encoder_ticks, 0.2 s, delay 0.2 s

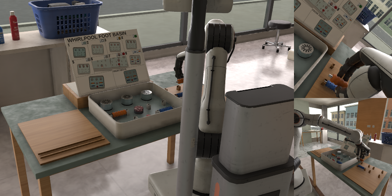R joints 28 11 98 21 51 -73, 643 -194 117, 4 0 -100, 98 19 4, 21, tips 22 46 176, 33 88 178, 9 88 177, -14 60 80, -31 60 72. Torso joints 347. Base. Camera -795 582 754, 84 -34 -42, -36 -93 2
2372,2171,3165,2292,2632,1221,21,22,46,176,33,88,178,9,88,177,-14,60,80,-31,60,72,347,0,0,2048

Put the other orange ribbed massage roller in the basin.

2272,2053,3311,2278,2552,1339,7,22,55,174,33,84,176,9,83,175,-15,60,80,-31,60,72,347,0,0,2048
